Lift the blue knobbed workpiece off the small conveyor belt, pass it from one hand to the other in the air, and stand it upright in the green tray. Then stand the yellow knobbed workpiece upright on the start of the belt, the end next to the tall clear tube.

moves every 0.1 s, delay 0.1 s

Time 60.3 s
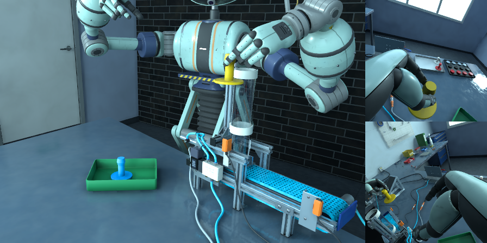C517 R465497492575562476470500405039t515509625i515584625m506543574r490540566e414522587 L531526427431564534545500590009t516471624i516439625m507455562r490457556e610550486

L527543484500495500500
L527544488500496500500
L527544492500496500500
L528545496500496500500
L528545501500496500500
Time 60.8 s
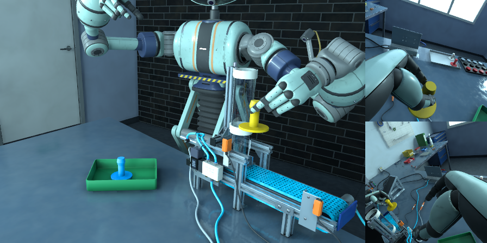C517 R465497492575562476470500405039t515509625i515584625m506543574r490540566e414522587 L545550420429564528537500593009t515471624i516439625m507455562r490457556e620561496

L528545507500496500500
L527542512500497500500
L525538517500497500500
L520531520
L515525520501499499500
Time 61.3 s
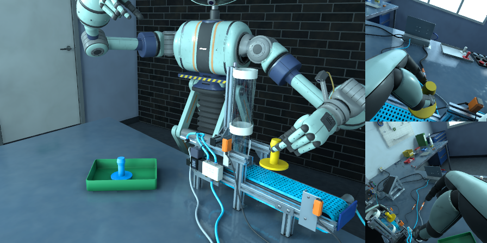C517 R465497492575562476470500405039t515509625i515584625m506543574r490540566e414522587 L559572426427564523531501595009t515471624i516439625m507455562r490457556e629573512

L510519518
L505515514
L502510509
hold
L501500503
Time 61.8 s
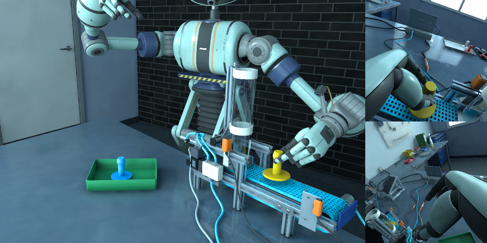C517 R465497492575562476470500405039t515509625i515584625m506543574r490540566e414522587 L561580431427564523530500595009t515471624i516439625m507455562r490457556e631578518

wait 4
R502499502
hold
hold
hold
L501500502t502488497i502511497
L500503502
L500504503
